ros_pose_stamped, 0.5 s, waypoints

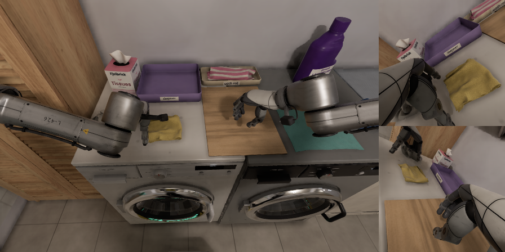R 560 -187 92, 10 11 -99, 69 71 15, 29, tips 15 28 134, 25 73 135, 6 74 135, -11 74 131. L 550 148 63, 5 1 -100, -99 -15 -5, 71, tips 9 8 134, 17 -111 135, 6 -48 90, -12 -44 87. Base. Head 0 49. Camera 133 -1 551, 66 0 -75, 0 -100 0
right_pose: {position: {x: 0.5599, y: -0.1868, z: 0.0921}, orientation: {x: 0.375, y: 0.924, z: 0.069, w: 0.026}}
right_gripper: {position: 0.0294}
right_thumb: {thumb_x: 0.0149, thumb_y: 0.0281, thumb_z: 0.1340}
right_index: {index_x: 0.0248, index_y: 0.0735, index_z: 0.1354}
right_middle: {middle_x: 0.0065, middle_y: 0.0738, middle_z: 0.1351}
right_ring: {ring_x: -0.0111, ring_y: 0.0737, ring_z: 0.1314}
left_pose: {position: {x: 0.5503, y: 0.1485, z: 0.0631}, orientation: {x: -0.757, y: 0.652, z: -0.016, w: 0.020}}
left_gripper: {position: 0.0711}
left_thumb: {thumb_x: 0.0091, thumb_y: 0.0078, thumb_z: 0.1338}
left_index: {index_x: 0.0174, index_y: -0.1109, index_z: 0.1348}
left_middle: {middle_x: 0.0063, middle_y: -0.0483, middle_z: 0.0905}
left_ring: {ring_x: -0.0116, ring_y: -0.0436, ring_z: 0.0869}
base: {forward: 0.0000, left: 0.0000, turn_left: 0.000}
head: {pan: 0.000, tilt: 0.851}

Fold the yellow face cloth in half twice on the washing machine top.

right_gripper: {position: 0.0295}
right_thumb: {thumb_x: 0.0150, thumb_y: 0.0278, thumb_z: 0.1340}
right_middle: {middle_x: 0.0065, middle_y: 0.0739, middle_z: 0.1351}
right_ring: {ring_x: -0.0111, ring_y: 0.0738, ring_z: 0.1314}
left_pose: {position: {x: 0.5504, y: 0.1485, z: 0.0631}, orientation: {x: -0.757, y: 0.653, z: -0.016, w: 0.020}}
left_gripper: {position: 0.0654}
left_thumb: {thumb_x: 0.0098, thumb_y: 0.0047, thumb_z: 0.1341}
left_index: {index_x: 0.0161, index_y: -0.1028, index_z: 0.1353}
left_middle: {middle_x: 0.0068, middle_y: -0.0473, middle_z: 0.0806}
left_ring: {ring_x: -0.0109, ring_y: -0.0424, ring_z: 0.0721}
base: {forward: 0.0001, left: -0.0001, turn_left: 0.000}
